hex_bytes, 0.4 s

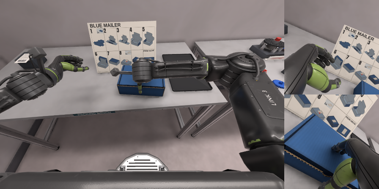R -5 403 395, 1 99 12, 6 -12 99, 96, tips 15 -10 123, 21 102 125, 4 105 125, -12 105 122, -28 103 103. L -277 296 408, 59 50 63, 65 15 -74, 42, tips 15 -18 124, 21 -75 126, 4 -76 125, -13 -76 121, -27 -78 109. Base. Head 0 52. Camera 1311, 0 79 61, 100 0 0

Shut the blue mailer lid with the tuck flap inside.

7D186464B77B82F70D00980080080080080080080083A7F98008008008008008007B477385C8AC74C9258F9800800800800800800800800800800800800800800800800800800800800
